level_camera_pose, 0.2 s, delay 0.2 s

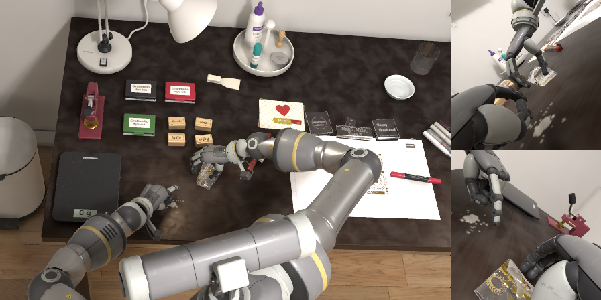R 135 1583 997, -22 97 -6, -96 -20 20, 38, tips 12 14 104, 18 65 105, 4 65 105, -10 65 102, -23 67 92. L 29 1591 896, 22 92 31, -45 38 -81, 0, tips 27 -65 80, 24 -92 102, 5 -33 54, -8 -32 50, -18 -32 46. Camera 2360, 10 82 56, 99 -12 0
R534896499478597494404480520038t500500500i500500500m500500500r500500500l500500500 L507898474522592531455538419000t500500500i500500500m500500500r500500500l500500500

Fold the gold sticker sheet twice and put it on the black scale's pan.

R535897499488599492403490521032t500502500i500497500m500498500r500497500l500498500 Li500501501m499500500l500501501
